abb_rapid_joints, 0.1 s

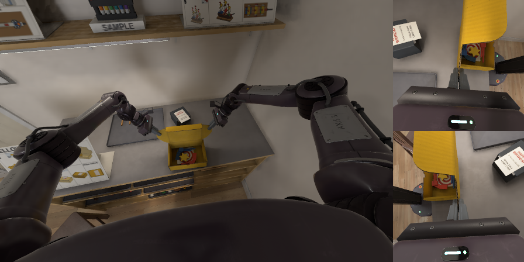R joints 87 31 -126 62 -35 41 -132, 581 -159 984, -7 53 -84, 100 -1 -9, 2. L joints 67 25 -78 44 -72 17 -165, 587 139 980, -8 -53 -85, -100 1 9, 3. Torso joints 908. Base. Head -9 54. Camera 130 -11 1608, 57 -9 -82, -15 -99 0
T_ROB_R: MoveAbsJ [87.2,30.7,-125.7,62.2,-34.5,41.2,-131.6], vmax, fine, tool0;
T_ROB_R: g_MoveTo 2.5;
T_ROB_L: MoveAbsJ [67.3,25.4,-78.2,43.7,-72.5,16.9,-164.9], vmax, fine, tool0;
T_ROB_L: g_MoveTo 2.5;
Set_torso [907.9];
Set_base [0.0,0.0,0.0];
Set_head [-8.6,54.4];

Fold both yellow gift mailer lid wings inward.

T_ROB_R: MoveAbsJ [87.2,33.1,-124.2,65.6,-34.3,37.7,-129.7], vmax, fine, tool0;
T_ROB_R: g_MoveTo 4.1;
T_ROB_L: MoveAbsJ [65.1,28.7,-75.5,49.8,-70.7,13.9,-160.8], vmax, fine, tool0;
T_ROB_L: g_MoveTo 4.1;
Set_base [-0.2,-0.2,0.0];
